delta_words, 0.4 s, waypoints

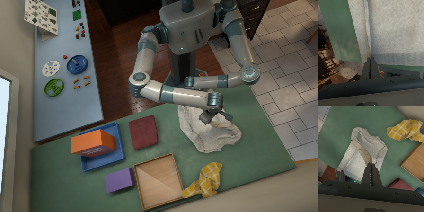R 124 971 298, 0 100 0, -73 0 -69, 5. L 162 1218 594, 48 87 14, -83 50 -26, 3. Base. Camera 1244, -15 91 38, 99 16 0

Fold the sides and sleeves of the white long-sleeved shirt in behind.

R right 0 tipaway 0 open 1 L left 1 open 7 B500500500
